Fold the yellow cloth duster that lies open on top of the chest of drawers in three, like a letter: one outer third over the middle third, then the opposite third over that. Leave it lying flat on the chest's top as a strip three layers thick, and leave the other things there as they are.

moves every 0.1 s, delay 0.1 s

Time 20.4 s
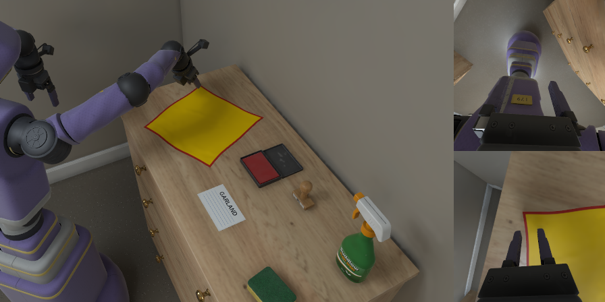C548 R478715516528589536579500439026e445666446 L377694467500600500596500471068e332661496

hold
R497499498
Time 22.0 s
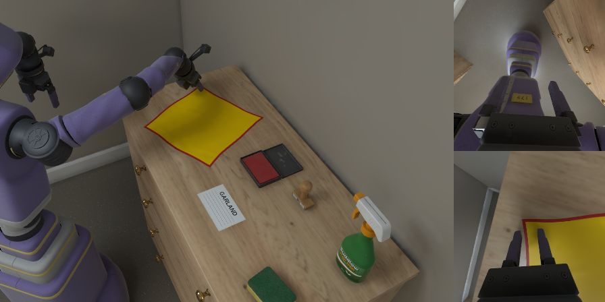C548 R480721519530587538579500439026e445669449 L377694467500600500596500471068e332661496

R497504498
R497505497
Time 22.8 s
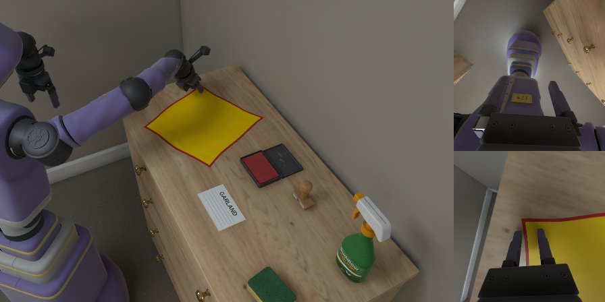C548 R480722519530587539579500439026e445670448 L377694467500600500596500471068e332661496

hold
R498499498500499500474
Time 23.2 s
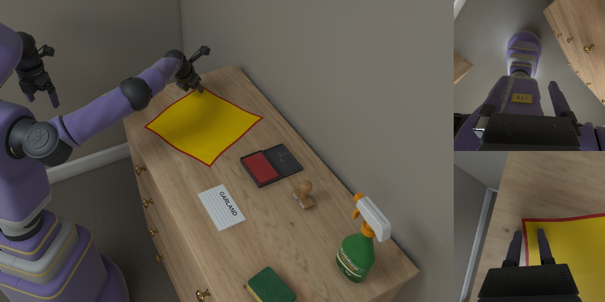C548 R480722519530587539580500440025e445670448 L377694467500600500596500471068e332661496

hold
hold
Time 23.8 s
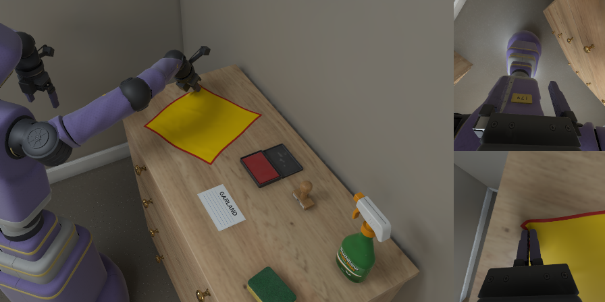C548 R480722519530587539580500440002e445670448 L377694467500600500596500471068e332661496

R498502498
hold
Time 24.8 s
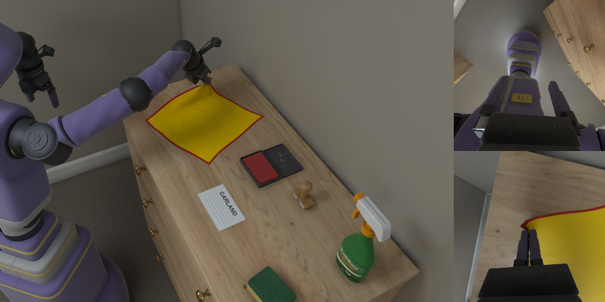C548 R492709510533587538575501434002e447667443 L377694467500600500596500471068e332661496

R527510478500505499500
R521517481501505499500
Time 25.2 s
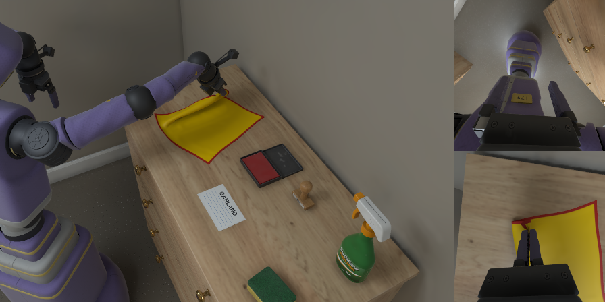C548 R503716502536586536571501429002e449672442 L377694467500600500596500471068e332661496

R504515493500502499500
R500507496
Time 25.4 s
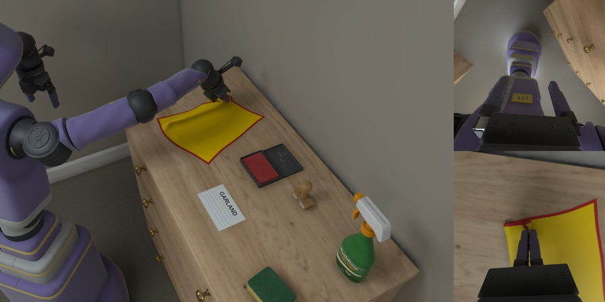C548 R505720501537586536570500428002e450674441 L377694467500600500596500471068e332661496

R498501497
hold
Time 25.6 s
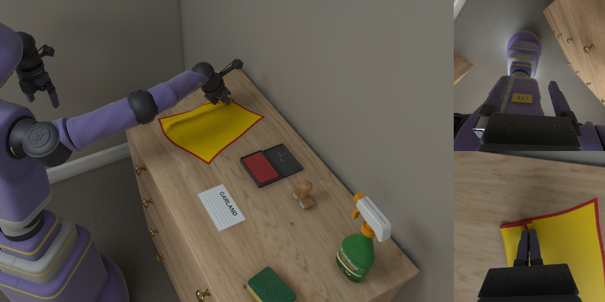C548 R505720501537586536569500428002e450674441 L377694467500600500596500471068e332661496

hold
R497499498500500500524
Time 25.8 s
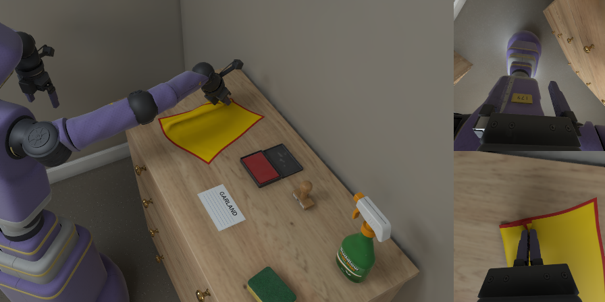C548 R505720501537586536569500428002e450674441 L377694467500600500596500471068e332661496

R498500497
R500500496
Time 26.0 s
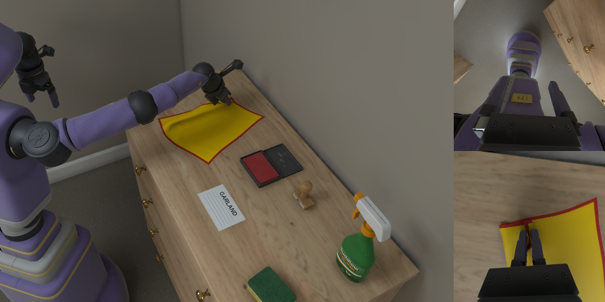C548 R506720501537586536569500428026e450675441 L377694467500600500596500471068e332661496

R502501494501500499500
R502501494
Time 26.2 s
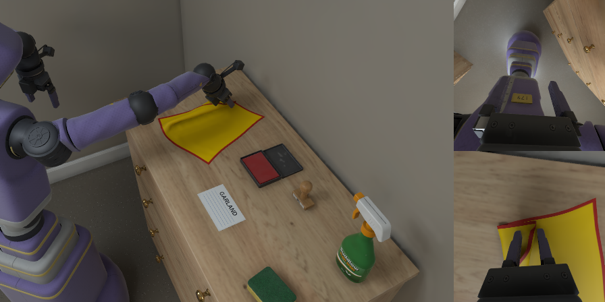C548 R506721500537586536569500428026e450675441 L377694467500600500596500471068e332661496

R502501494
R500501495500500499500
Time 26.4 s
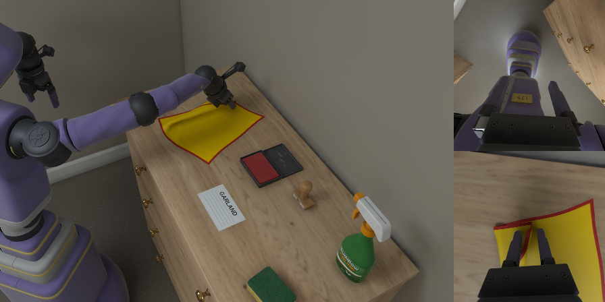C548 R508721499537585536569500428026e450676441 L377694467500600500596500471068e332661496

R497497497
R494486496
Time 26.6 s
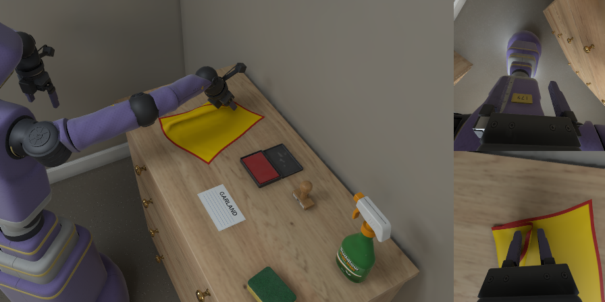C548 R508721499538585536569500428026e450675441 L377694467500600500596500471068e332661496

R489474495500501501500
R475471491498506503500
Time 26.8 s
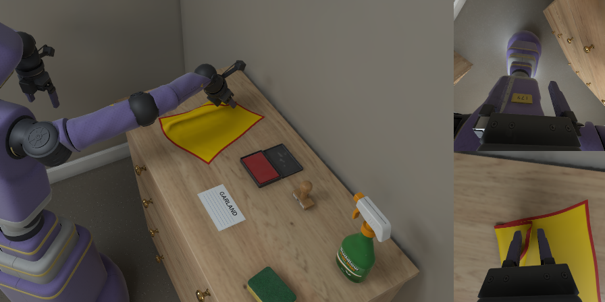C548 R506716498538585536569500428026e451672438 L377694467500600500596500471068e332661496

R463475487496510505500
R456482485495511506500
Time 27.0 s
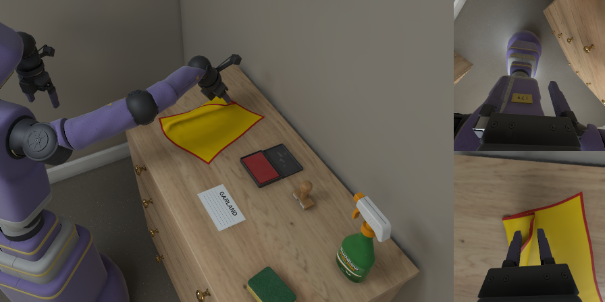C548 R499710496537588531564500423026e451667433 L377694467500600500596500471068e332661496

R453488484495512506500
R451493483495512507500
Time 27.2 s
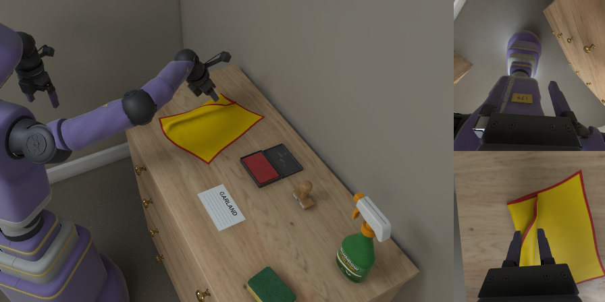C548 R489708493536590525557500418026e451663428 L377694467500600500596500471068e332661496

R451498482495512508500
R452503483495512508500
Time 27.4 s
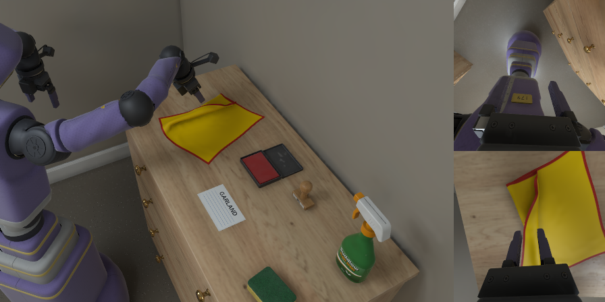C548 R478707489533593519549500413026e450661425 L377694467500600500596500471068e332661496

R453507484496511508500
R458511486497510507500
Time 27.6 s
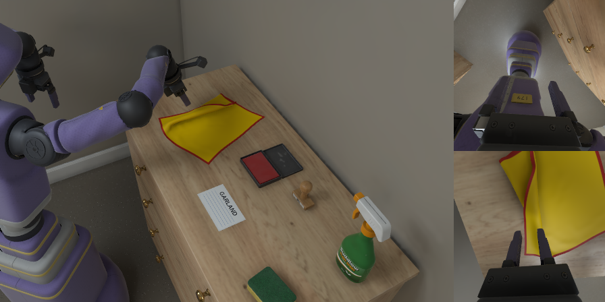C548 R469709486529595514541500409026e450660423 L377694467500600500596500471068e332661496

R465514487497509506500
R473513490498507505500
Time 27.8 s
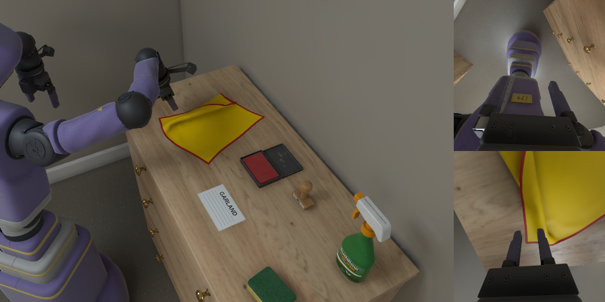C548 R461712484527596510535500406026e450660422 L377694467500600500596500471068e332661496

R479511492498505504500
R488506495499503503500
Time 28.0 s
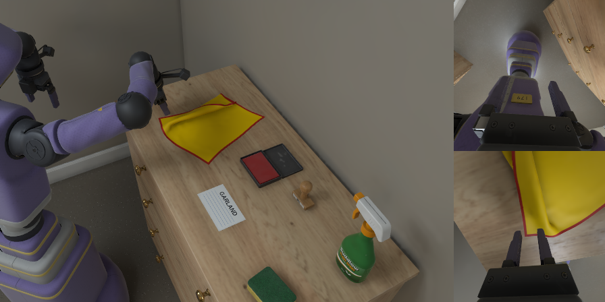C548 R457714482524597508531500405026e450660422 L377694467500600500596500471068e332661496

hold
hold
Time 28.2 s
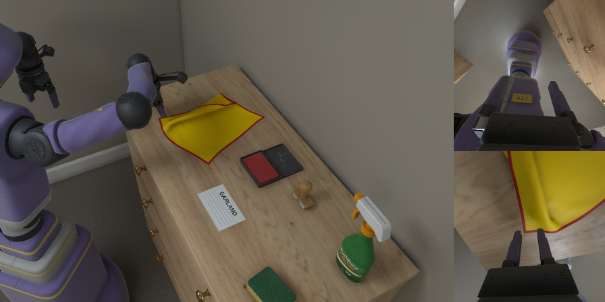C548 R456715482523597508530500405026e450660422 L377694467500600500596500471068e332661496

hold
hold
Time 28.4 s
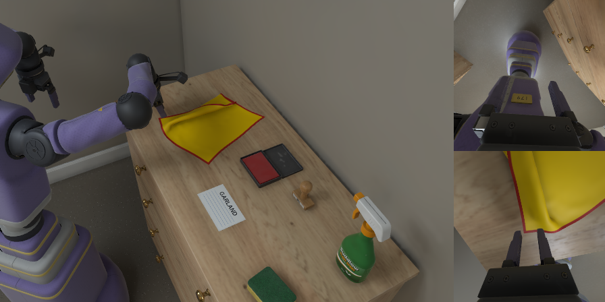C548 R456715482523597508530500405026e450660422 L377694467500600500596500471068e332661496

hold
R499499500
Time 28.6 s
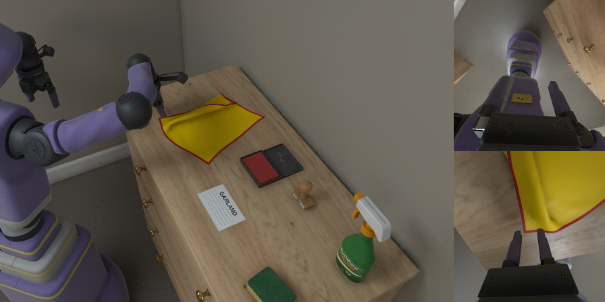C548 R456715482523597507530500405026e450660422 L377694467500600500596500471068e332661496

hold
hold
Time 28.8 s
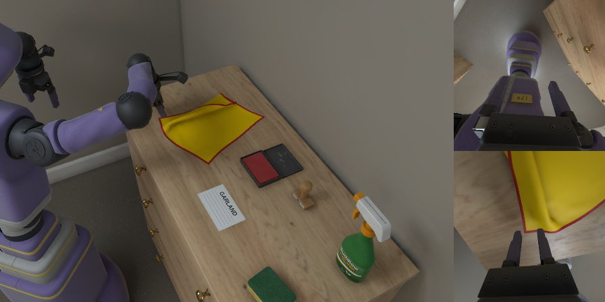C548 R456715482523597507530500405026e450660423 L377694467500600500596500471068e332661496

hold
R499506500
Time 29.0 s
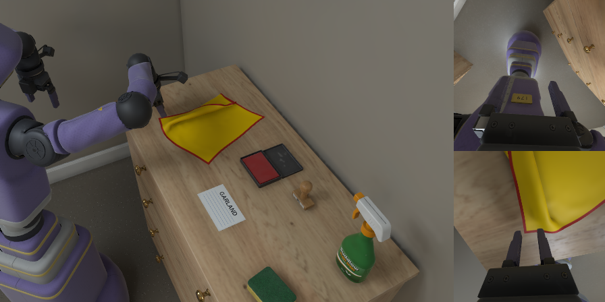C548 R456715482523597507530500405026e450660423 L377694467500600500596500471068e332661496

R500512501
R500513501
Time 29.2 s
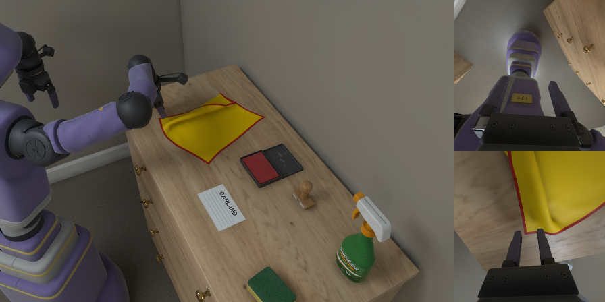C548 R456718483523597507530500405026e450661424 L377694467500600500596500471068e332661496

R499511500500501500500
R499509499
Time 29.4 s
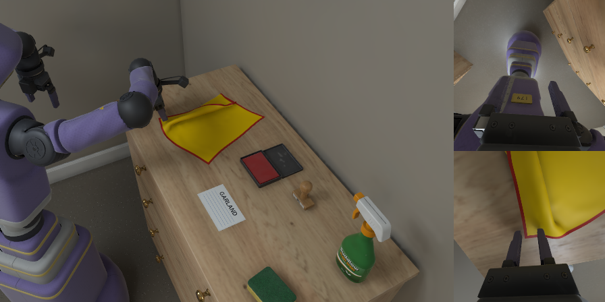C548 R456721483523597507530500404026e451662425 L377694467500600500596500471068e332661496

R498506499
R498503499
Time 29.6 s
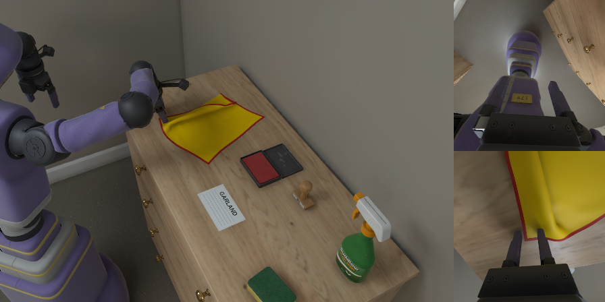C548 R456722483523597507529500404026e451662425 L377694467500600500596500471068e332661496

hold
R499500499
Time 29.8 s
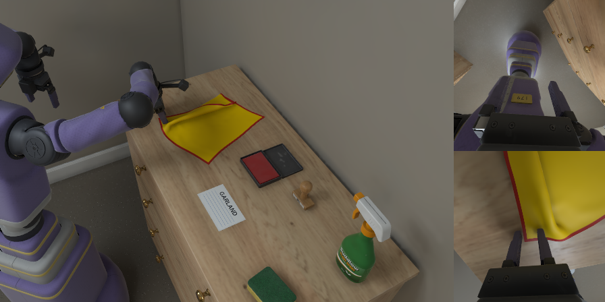C548 R456722483523597507529500404026e451662425 L377694467500600500596500471068e332661496

hold
R499500499500500500474
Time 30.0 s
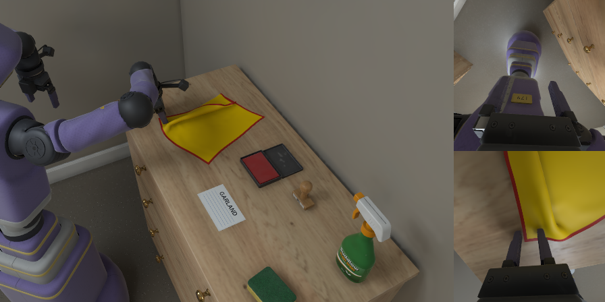C548 R456722483523597507529500404026e451662425 L377694467500600500596500471068e332661496

hold
hold
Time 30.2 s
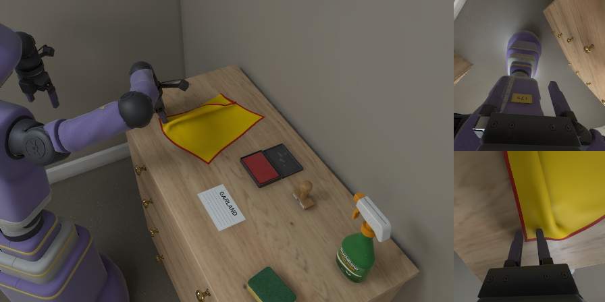C548 R456722483523597507529500404008e451662425 L377694467500600500596500471068e332661496

hold
R499501499
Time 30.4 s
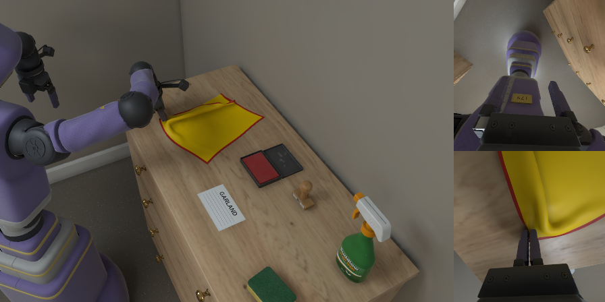C548 R456722483523597507529500404002e451662425 L377694467500600500596500471068e332661496

hold
R499502499
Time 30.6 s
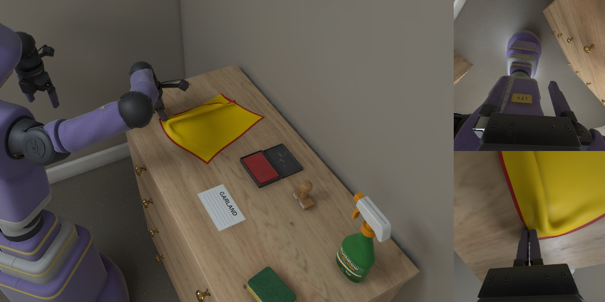C548 R456722483523597507529500404002e451662425 L377694467500600500596500471068e332661496

hold
hold
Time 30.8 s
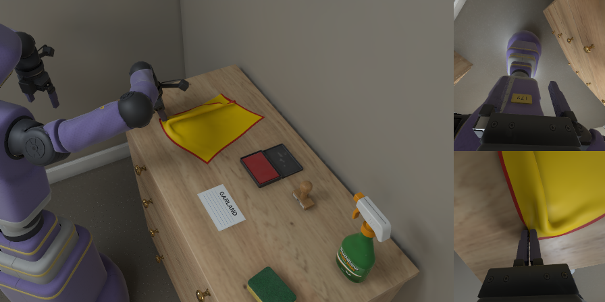C548 R456722483523597507529500404002e451662425 L377694467500600500596500471068e332661496

hold
R501490496500497500500
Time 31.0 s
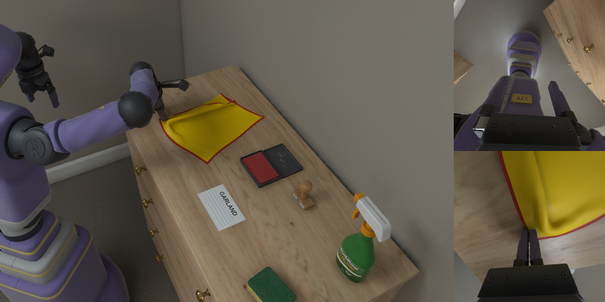C548 R456722483523597507529500404002e451662425 L377694467500600500596500471068e332661496

R503478491500494500500
R507473485500490500500
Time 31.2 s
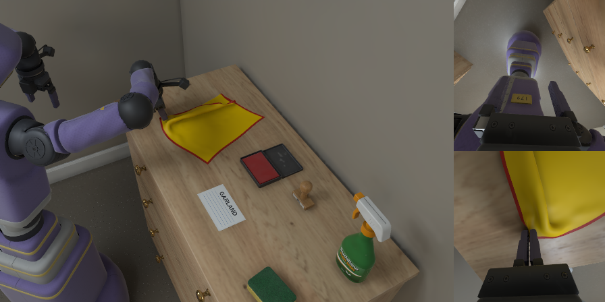C548 R457718482523597508534500406002e451662422 L377694467499600500596500471068e332661496

R510475479500486500500
R514482474500484500500
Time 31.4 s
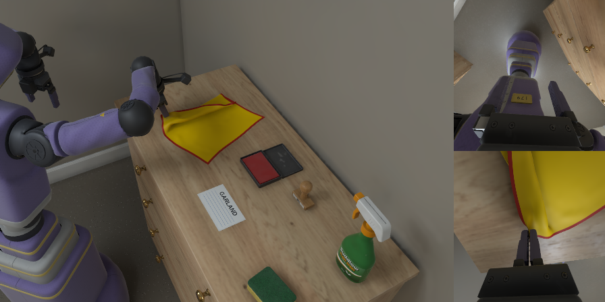C548 R460712477521597511544501410002e452665415 L377694467500600500596500471068e332661496

R516490472499483499500
R515499473499483499500
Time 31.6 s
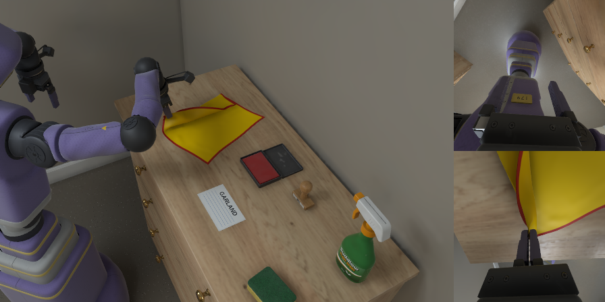C548 R464710471520597514555501416002e454673409 L377694467500600500596500471068e332661496

R513508475499484499500
R511515478499485499500e498555494
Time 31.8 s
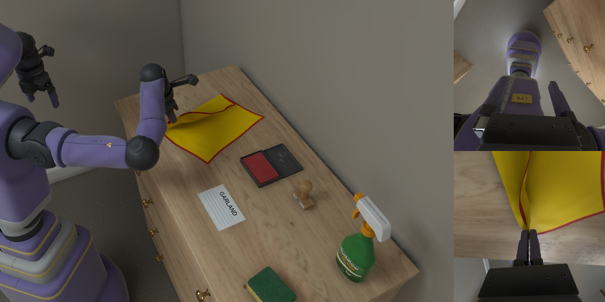C548 R467712466518597517565501424002e454686406 L377694467500600500596500471068e332661496

R509520480499487499500e494540493
R507520484499491499500e494522492
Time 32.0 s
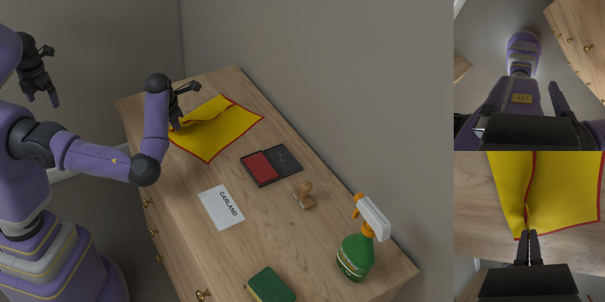C548 R469716462516597519572501431002e453696405 L377694467500600500596500471068e331662496

R504516489499494499500e495511492
R501509494499497500500
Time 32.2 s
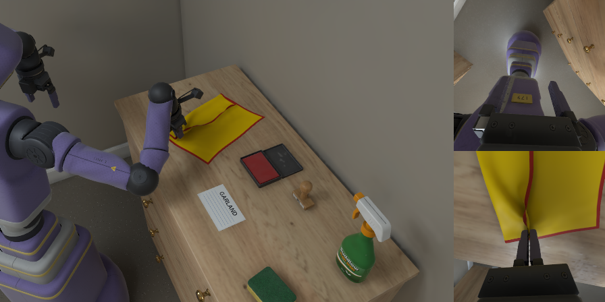C548 R471720460516597519576500434002e452700403 L377694467500600500596500471068e331661496

hold
hold
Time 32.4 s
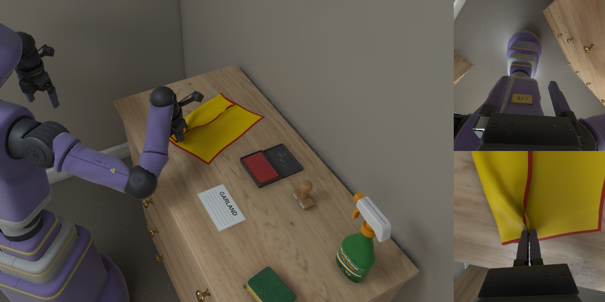C548 R471721460515597518576500435002e451700402 L377694467500600500596500471068e331661496

hold
R500499498500500500524
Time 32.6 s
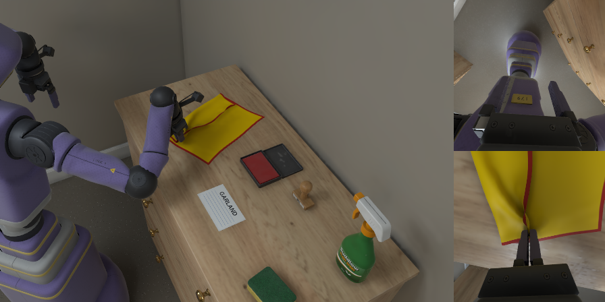C548 R471721460515597518576500435002e451700402 L377694467500600500596500471068e331661496

R502499496e501496498
R505500493e500497496
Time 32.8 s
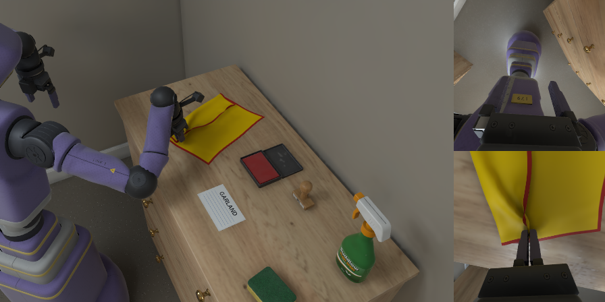C548 R472721459515597518576500435005e451700402 L377694467500600500596500471068e332661496

R508501491e499500497
R510502489e498503496
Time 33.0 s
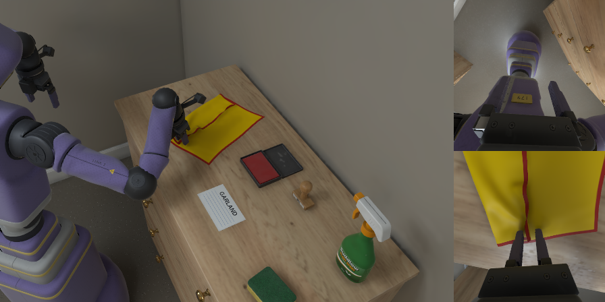C548 R474721457515597518576500435026e451700401 L377694467500600500596500471068e332661496

R509502489
R505501493500500499500
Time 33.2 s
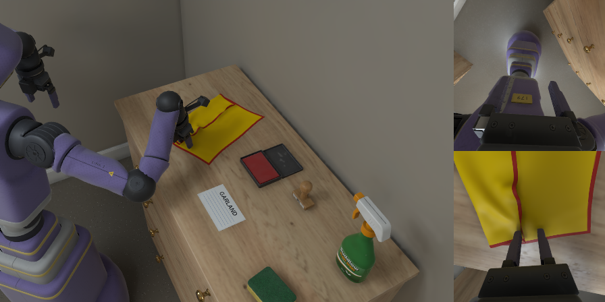C548 R476722455515597518576501435026e450701400 L377694467500600500596500471068e332662496

R502497497
R502487497e503488500
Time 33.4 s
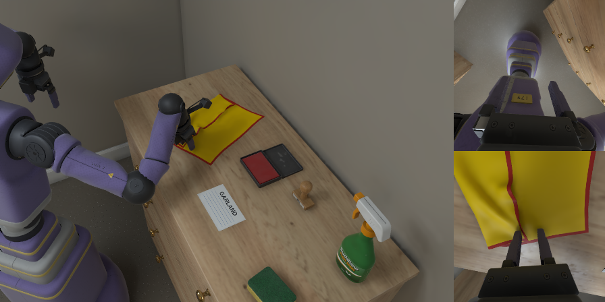C548 R477722455516597519576500435026e450702400 L377694467500600500596500471068e332662496

R505477495e505482501
R514478487
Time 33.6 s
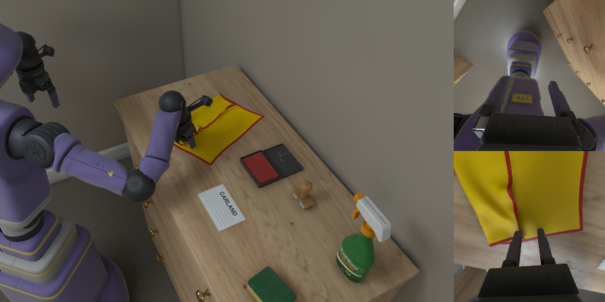C548 R478717454516597518576500435026e451698400 L377694467500600500596500471068e331661496

R523484480500499500500
R526494478
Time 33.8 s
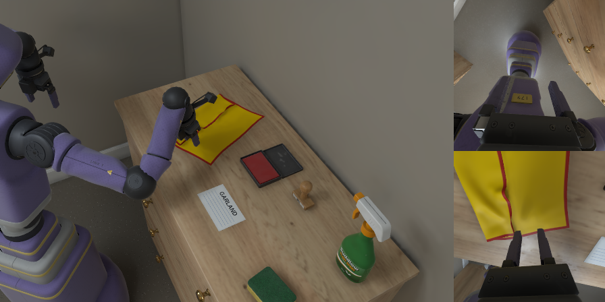C548 R483713450515597519577501436026e451697400 L377694467500600500596500471068e332662496

R523502480500499499500
R518506484
